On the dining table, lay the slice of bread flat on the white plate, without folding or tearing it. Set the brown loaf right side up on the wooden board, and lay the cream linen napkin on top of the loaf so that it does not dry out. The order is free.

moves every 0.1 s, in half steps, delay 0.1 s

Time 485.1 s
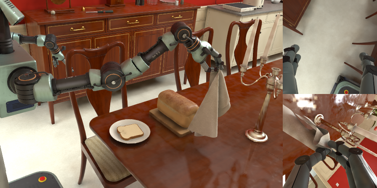C528 R586608523576564513550430552000t500493646i512503646m488502647e476616505 L376692698519590539586504449126t500575645i512426647m488426647e287633658

R486504516501500504500
R471512534501498508500
R460516555500498514500
R452520568501496518500
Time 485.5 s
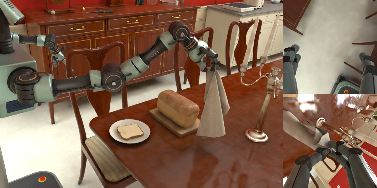C528 R582610528573567514552432552000t500493646i512503646m488502647e476618507 L376692698519590539586504449126t500575645i512426647m488426647e287633658

R445522575501496520500
R443526574501498522500
R445524575501498522500
R445524575501496520500
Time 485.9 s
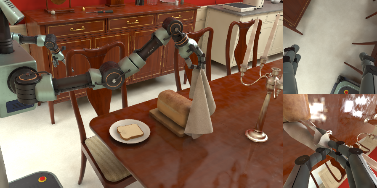C528 R570616545561578515561441553000t500493646i512503646m488502647e475619515 L376692698519590539586504449126t500575645i512426647m488426647e287633658

R447526573501496520500
R447532573501496522500
R447536569501496520500
R447542569501498518500
